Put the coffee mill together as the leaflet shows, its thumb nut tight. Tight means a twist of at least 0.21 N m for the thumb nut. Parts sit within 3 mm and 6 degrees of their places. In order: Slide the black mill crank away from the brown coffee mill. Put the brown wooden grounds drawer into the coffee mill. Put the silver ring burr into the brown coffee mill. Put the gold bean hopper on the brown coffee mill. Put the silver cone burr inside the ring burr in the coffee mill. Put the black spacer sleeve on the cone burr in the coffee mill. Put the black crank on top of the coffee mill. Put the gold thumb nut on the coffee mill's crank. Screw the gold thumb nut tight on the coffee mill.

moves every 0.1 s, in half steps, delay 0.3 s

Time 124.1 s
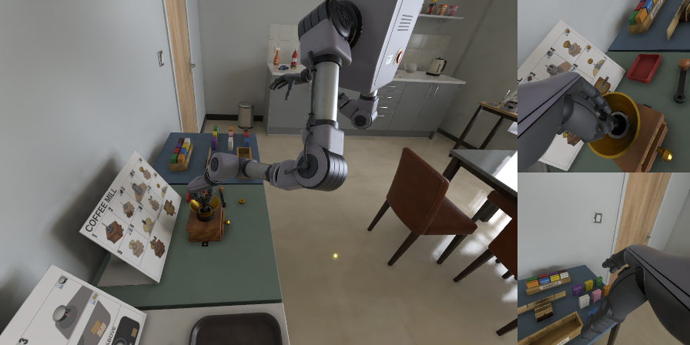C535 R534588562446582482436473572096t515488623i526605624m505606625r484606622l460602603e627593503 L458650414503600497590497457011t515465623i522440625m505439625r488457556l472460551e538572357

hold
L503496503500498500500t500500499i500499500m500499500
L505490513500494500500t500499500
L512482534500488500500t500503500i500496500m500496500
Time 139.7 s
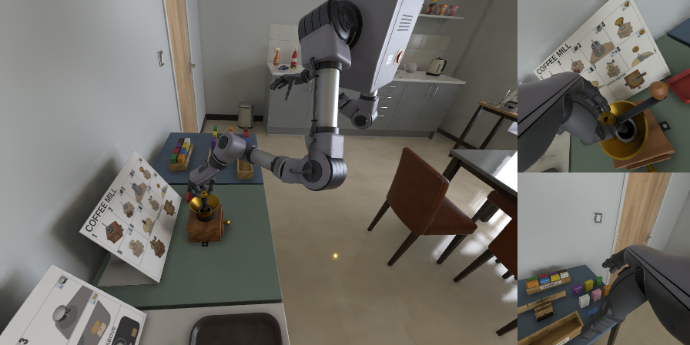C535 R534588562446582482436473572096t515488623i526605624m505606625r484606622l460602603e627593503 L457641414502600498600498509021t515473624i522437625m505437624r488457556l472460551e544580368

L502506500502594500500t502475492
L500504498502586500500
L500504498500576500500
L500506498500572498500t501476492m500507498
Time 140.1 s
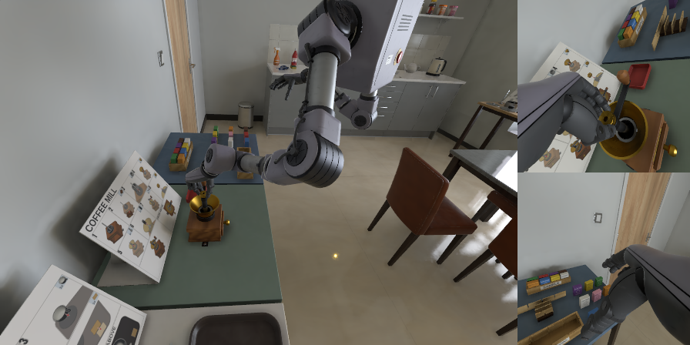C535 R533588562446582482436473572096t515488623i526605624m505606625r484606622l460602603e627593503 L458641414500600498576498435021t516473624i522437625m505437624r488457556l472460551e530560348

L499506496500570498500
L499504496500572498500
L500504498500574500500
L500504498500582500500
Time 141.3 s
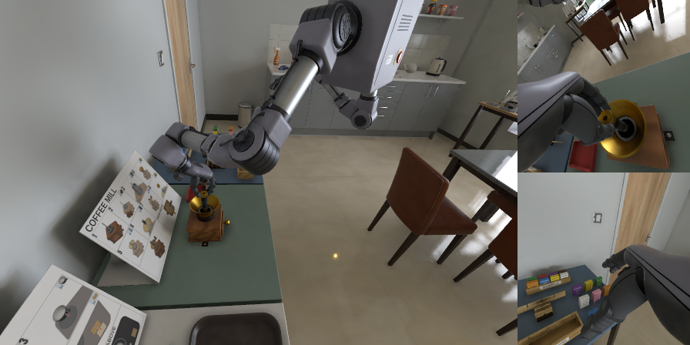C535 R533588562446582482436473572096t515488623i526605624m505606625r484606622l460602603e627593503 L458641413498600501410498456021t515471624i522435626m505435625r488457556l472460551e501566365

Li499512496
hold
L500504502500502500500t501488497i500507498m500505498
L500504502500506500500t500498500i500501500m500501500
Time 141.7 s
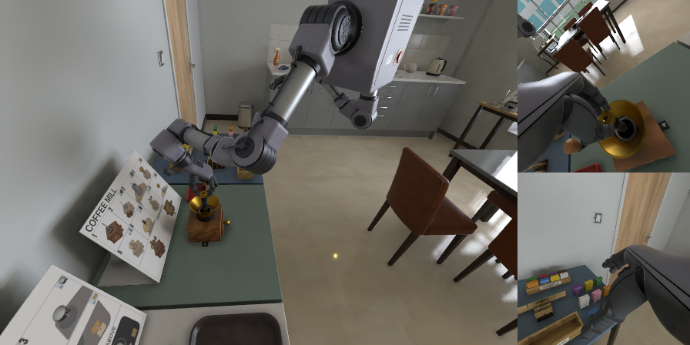C535 R533588562446582482436473572096t515488623i526605624m505606625r484606622l460602603e627593503 L458641413499600501402499482021t514471624i522435626m505435625r488457556l472460551e501574375

L500506502500506500500t500501500i500499500m500499500
hold
L500504500500488500500t500501500m500499500
L500502500500452500500i500499500m500499500
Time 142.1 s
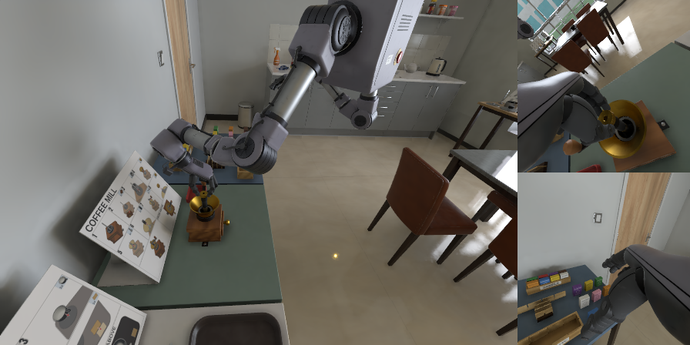C535 R533588562446582482436473572096t515488623i526605624m505606625r484606622l460602603e627593503 L458641413499600501401499485023t515472625i522434626m505434625r488457556l472460551e501574376

L502500500500420500500t500504500i500496500m500496500
L501498498500402500500t500507500i501492500m500494500r500502504l500501503
L502498500501394498500t500505500i501495500r500503506l501502505
L502498500502390500500t501502500r500503506l501502506
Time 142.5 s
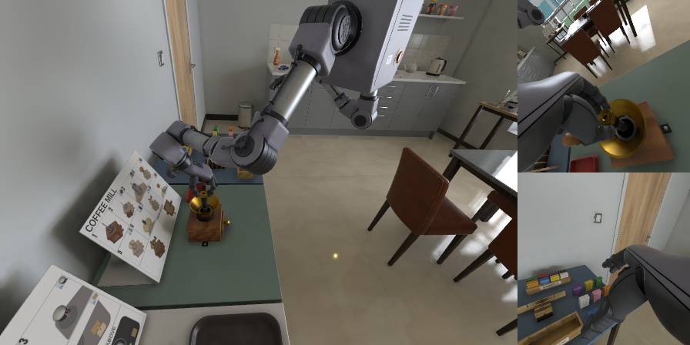C535 R534588563446582482436473572096t515488623i526605624m505606625r484606622l460602603e627593503 L458642414498600500408499462027t514474625i522432626m505433625r488457556l472460551e501572373

L502498500502396500500i500501500r500501506l500501505
L502500501504406499500l500501504
L500500502502416501500r500500503
L500500502502424501500
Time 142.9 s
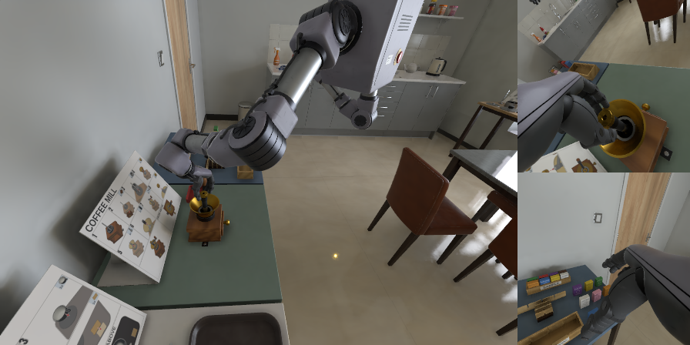C535 R533588562446582482436473572096t515488623i526605624m505606625r484606622l460602603e627593503 L458641413499600498462498408038t515479625i523426626m505427625r489460562l473462556e502555354

L503500503502430501500r500500501
L503500503502432501500
L503498503502432501500
L500498502500430502500
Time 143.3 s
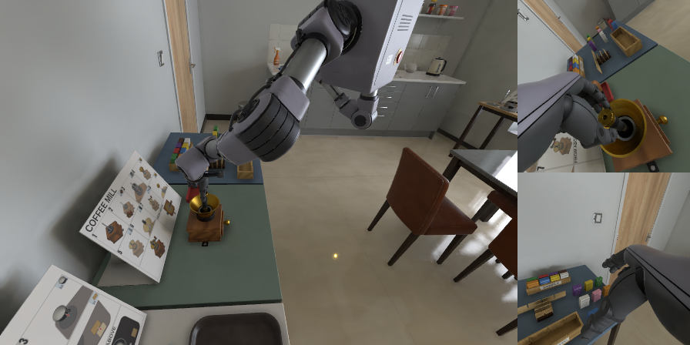C535 R533588562446582482436473572096t515488623i526605624m505606625r484606622l460602603e627593503 L458642413501600499522499402037t515479625i523427626m505427625r489460565l473463559e506543345

L500500502500422502500
L501502504500414502500
L499502502499402502500
L497500503499392502500
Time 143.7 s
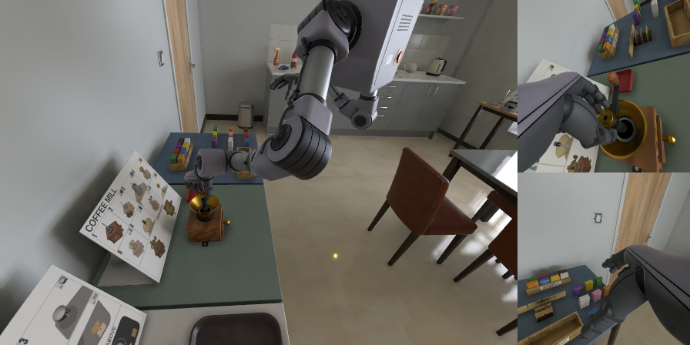C535 R533588562446582482436473572096t515488623i526605624m505606625r484606622l460602603e627593503 L458641414501600500568499427037t515479625i523427626m505427625r489460566l473463559e521552344

L498498500499390502500
L498498500499390502500t500495500i499506500m500504500
L498500499498390500500t500494500i499507500m500505500
L500500500498388500500t500494500i499507500m500505500
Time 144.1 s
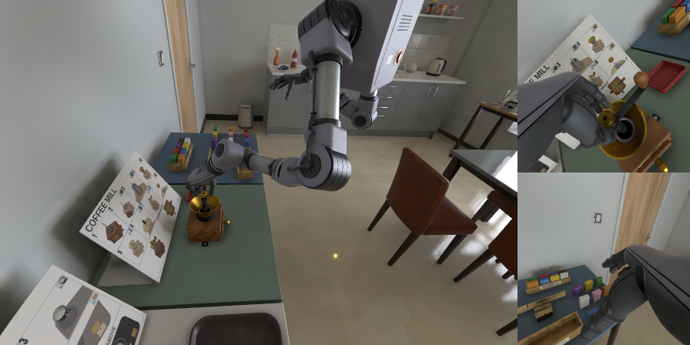C535 R534588562446582482436473572096t515488623i526605624m505606625r484606622l460602603e627593503 L458641414501600501600499492037t515479625i523427626m505427625r489460566l473463559e540570356

L500500500496390501500t500499500m500505500
L498500500496396499500t501491498i500505499m500503499r500500499
L498500500498402499500t501483495i499509497m500506497r500500497l500500498
L500498498498426499500t502479493i499511496m500507496
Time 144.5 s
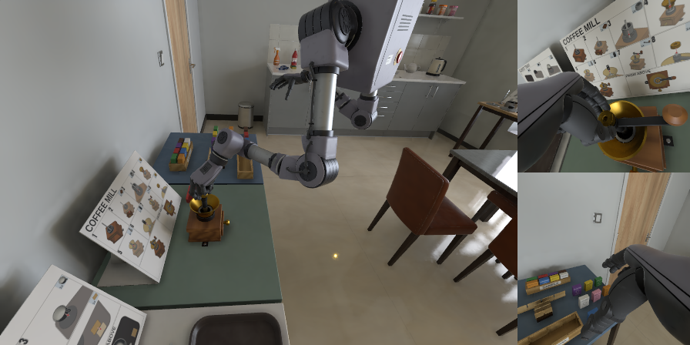C535 R534588562446582482436473572096t515488623i526605624m505606625r484606622l460602603e627593503 L457641414500600502574499567027t515475625i522434626m505432625r489460566l473463559e544587380

L500498498498466499500t503482495i499509497m500506498r500500497l500500497
L500498498498512499500t503482495i499511497m500508498r500500497
L500498500498558500500t503480494i499512496m500508497l500500498
L500498500500590500500m500507497r500500497l500500498
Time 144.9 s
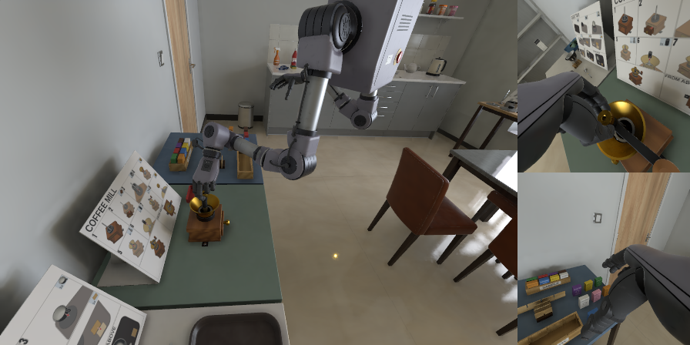C535 R533588563446582482436473572096t515488623i526605624m505606625r484606622l460602603e627593503 L457642414500600501522499597022t514472624i522436625m505435624r489460563l473463557e534592396

L500498500500608500500t502482495i499510497m500506498l500500498
L500498498500614500500t502484495i499509497m500505498r500499497l500499498
L501498498500616500500t501484496i499508498l500499498
L501498498502618501500t501485496m500504499r500499498l500499498
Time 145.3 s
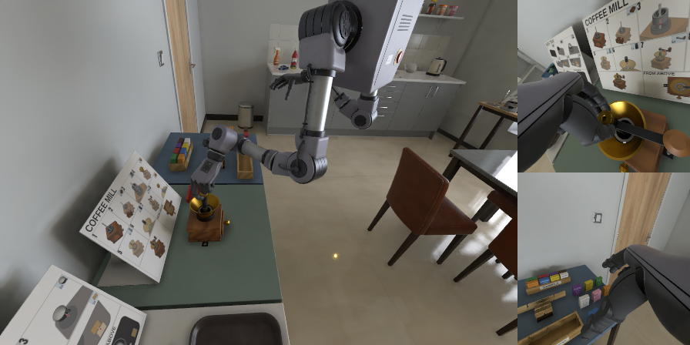C535 R534588563446582482436473572096t515488623i526605624m505606625r484606622l460602603e627593503 L457642414501600500564500577022t515473624i522436625m505436624r489460560l473463555e540591390

L502498500502618501500t500485496r500499498
L502498500502618500500t500486497r500499499l500499499
L502500500502618500500t499487497i499508498r500499499l500499499
L501500498502604500500t499489497i499507498m500504498
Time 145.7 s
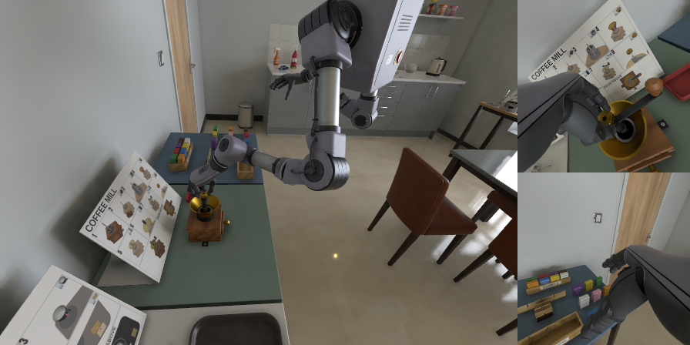C535 R534588563446582482436473572096t515488623i526605624m505606625r484606622l460602603e627593503 L458642414500600499600500500022t516473624i522436626m505435625r488458557l473462552e544578366

L500498498502582500500t500490497m500503499l500499499
L498498499501570498500t500491498i500506498m500502499
L497500497500566498500m500503499
L497500497500564498500t500489497i499507498m500504499
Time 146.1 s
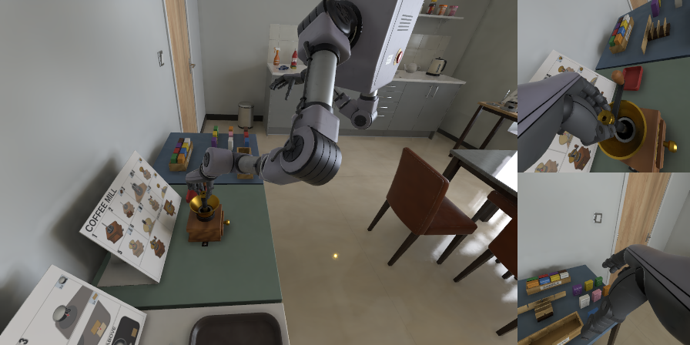C535 R533588562446582482436473572096t515488623i526605624m505606625r484606622l460602603e627593503 L458642414500600499569500427023t515472624i522435626m505435625r488457556l472461551e528558346

L497498497500566498500t500487497i499508498
L497498497500566500500t499486496i499509497m500505498
L497498497500576498500
L498498499500596498500t499488497
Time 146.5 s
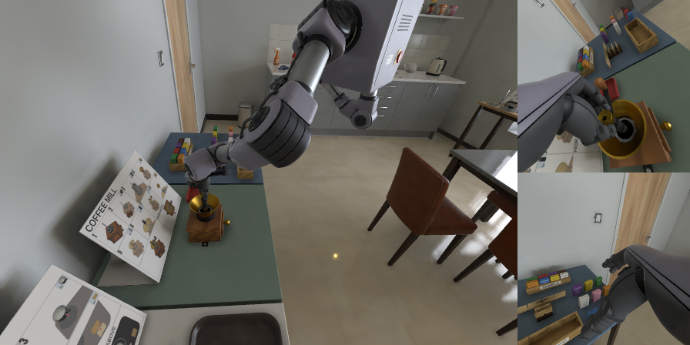C535 R534588563446582482436473572096t515488623i526605624m505606625r484606622l460602603e627593503 L458642414500600499526499403023t516472624i522435625m505435625r488457556l472460551e511546344

L498498499501612498500t500487496i499511497m500507497
L498498499501618498500t500485496i499512497m500508497
L498498499500612498500t500491498i500507499m500504499
L498500499498606499500t500499500i500501500m500501500
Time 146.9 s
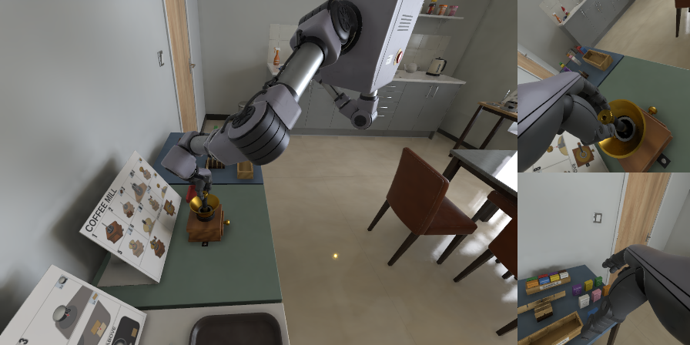C535 R534588562446582482436473572096t515488623i526605624m505606625r484606622l460602603e627593503 L458642413499600500464499407022t515471624i522435625m505434625r488457556l472460551e502548349

L498498500498580499500t501500500i500499500m500499500
L498498500498544499500t501501500
Li500499500m500499500
Lt499501500i500499500m500499500
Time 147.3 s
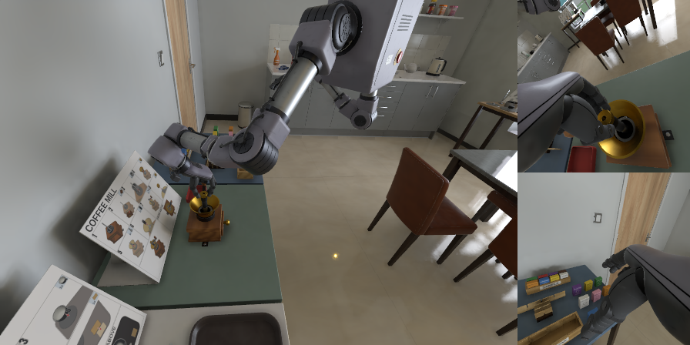C535 R533588563446582482436473572096t515488623i526605624m505606625r484606622l460602603e627593503 L458642413500600501408500460024t515473624i522434626m505434625r488457556l472460551e501568368

L500500500t499504500i500495500m500495500
L500500500498494500500t499505500i501495499m500494500r500502504l500501504
L502500500500460500500t500504500r500501505l501502505
L502500500500422500500m500499500r500500507l501502506
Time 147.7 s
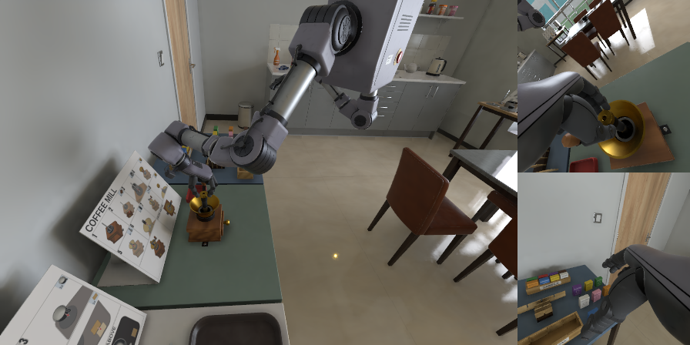C535 R534588562446582482436473572096t515488623i526605624m505606625r484606622l460602603e627593503 L457641413500600500404500471027t515474624i522432626m505432625r488457556l472460551e501572374

L500500498500400500500m500501500r500501506l500501505
L500500502502390500500r500501505
L502498501502384501500r500501503l500500502
L502498500500388502500
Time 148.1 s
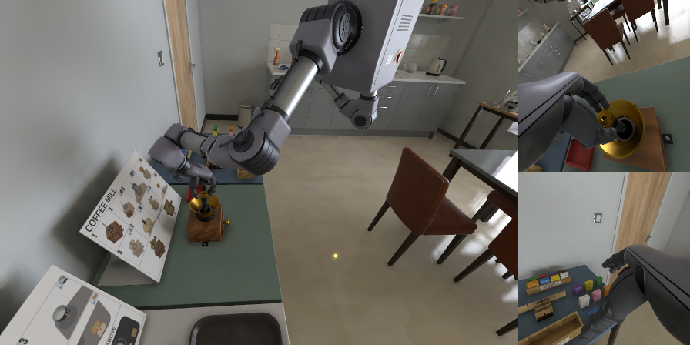C535 R533588562446582482436473572096t515488623i526605624m505606625r484606622l460602603e627593503 L458642413500600499422499437036t515478624i523428625m505427625r488458562l473462556e501567366

L500500502502406501500
L501500504504422501500
L502498501502432501500
L502498501502434501500
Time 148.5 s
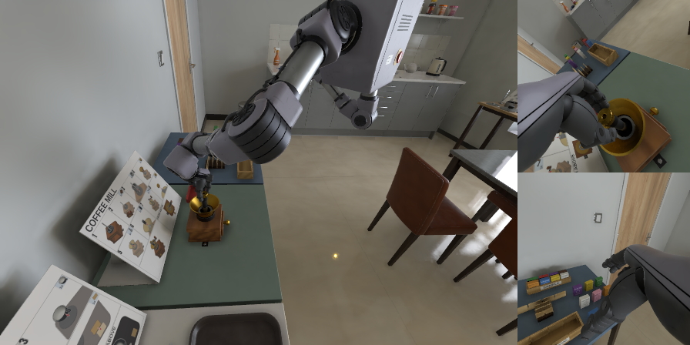C535 R533588562446582482436473572096t515488623i526605624m505606625r484606622l460602603e627593503 L458642413500600498494498400036t515478624i523428625m505427625r489460566l473462559e503547348

L501500506502432501500
L499500504502432501500
L500500502500426502500
L500502500499414502500
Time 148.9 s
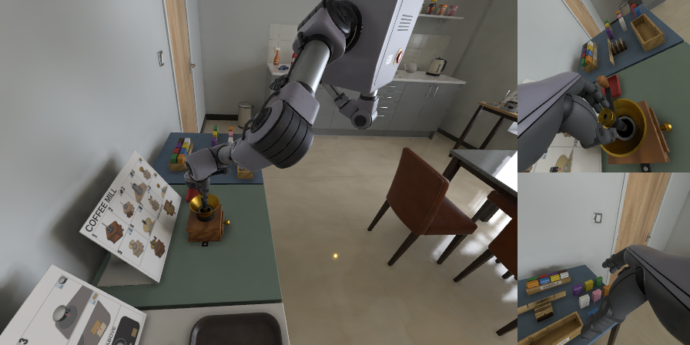C535 R534588562446582482436473572096t515488623i526605624m505606625r484606622l460602603e627593503 L458641413501600499543499410036t515478624i523428625m505427625r489460566l473462559e512546344

L499502502499398502500
L497500505499390502500
L497498503499382502500t500499500m500501500
L499500502499382502500t500495500i500503500m500505500
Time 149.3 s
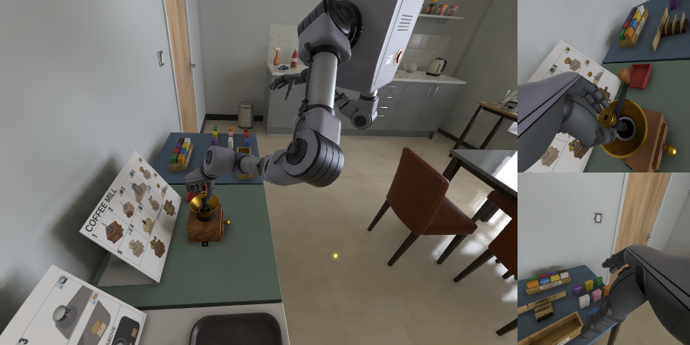C535 R534588562446582482436473572096t515488623i526605624m505606625r484606622l460602603e627593503 L458642413501600500587499450036t515478624i523428625m505427625r489460566l473462559e530559347

L499500502499384502500i500504500
L498500500498384500500t500496500m500505500
L498498500498382500500t500501500i500504500m500504500
L498498500498390500500i500504500
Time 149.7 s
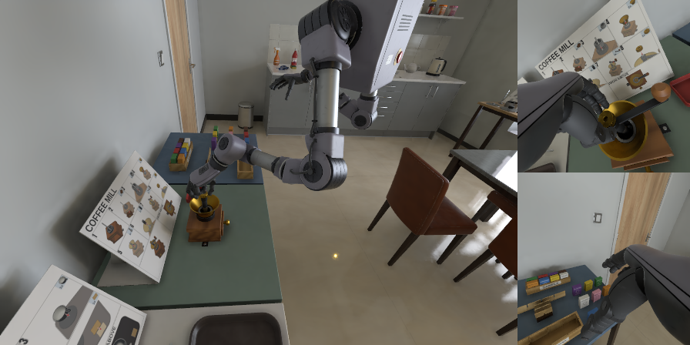C535 R534588563446582482436473572096t515488623i526605624m505606625r484606622l460602603e627593503 L457642414501600501594499534031t515476624i523429625m505430625r489460566l473462559e544580369

L498500500498404499500m500502500
L500500500498440499500t501486497i500504499m500506498r500500499
L500498500498482499500t503471491i499510497m500512495r500500497l500500498
L502500500498532499500t503467488i499512496m500516493
